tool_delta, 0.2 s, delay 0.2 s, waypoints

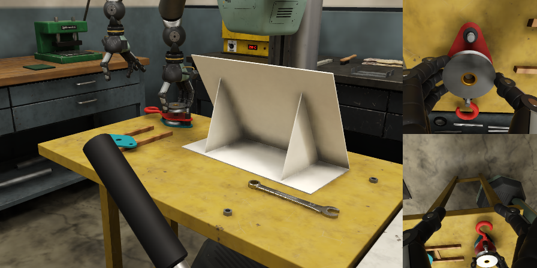R -309 261 1461, 0 100 0, 68 0 73, 72, tips 0 -46 145, 23 103 129, 0 44 147, -23 102 129. L -88 337 1307, 0 100 0, -68 0 -73, 68, tips 0 43 145, 23 -36 146, 0 -43 147, -23 -36 146. Base. Camera 1263, 0 32 95, 100 0 0

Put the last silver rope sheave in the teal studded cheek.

R500500500t500500500i500500500r500500500 L500500501500500501486t500486498i500507499m500508500r500507499 B500500500
